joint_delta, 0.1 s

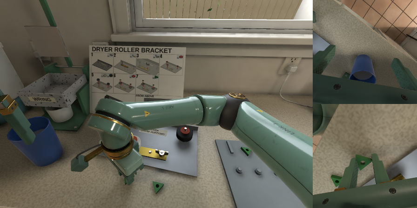R joints 88 16 -81 110 -141 122 -68, 400 -11 929, 0 0 -100, 88 48 0, 27. L joints 131 47 -94 113 159 -123 110, 417 201 1125, 0 0 -100, 0 100 0, 110. Torso joints 279. Base. Head -18 36. Camera 174 -27 1329, 77 -25 -59, -31 -95 0

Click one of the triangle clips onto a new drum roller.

R540492517496531525493473
